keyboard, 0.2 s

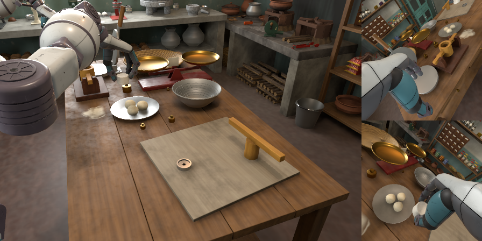R -227 398 998, 1 100 0, 80 0 60, 39, tips 22 28 153, 30 86 155, 5 87 155. L -680 395 1529, 0 100 0, -99 0 11, 90, tips 21 -3 153, 30 -113 155, 6 -113 155. Base. Camera 1397, 0 52 86, 100 0 0

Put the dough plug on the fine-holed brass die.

R> a25 f1 w32 q1 x15
